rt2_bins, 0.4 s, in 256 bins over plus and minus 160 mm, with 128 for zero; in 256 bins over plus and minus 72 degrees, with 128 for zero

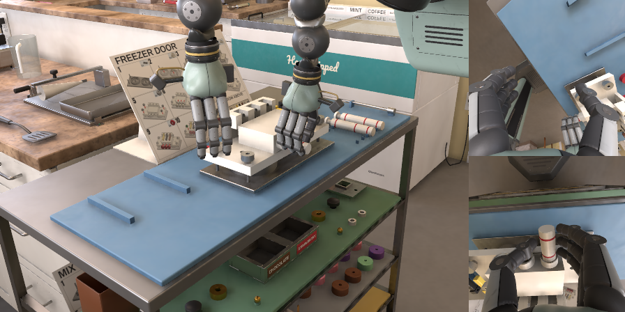R 375 39 107, 10 0 -100, -1 100 0, 32, tips 0 -25 145, 23 24 147, 0 24 147, -23 24 147. L 403 301 203, 0 0 -100, 82 -58 1, 98, tips 0 59 145, 23 -58 147, 0 -57 147, -23 -58 147. Base. Camera -231 930 566, 61 -67 -42, -75 -66 -4

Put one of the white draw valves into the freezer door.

0 114 128 127 128 130 128 184 128 128 128 128 128 128 128 128 128 128 128 128 128 128 128 128 128 128 55 128 128 128 128 128 128 128 128 128 128 128 128 128 128 128
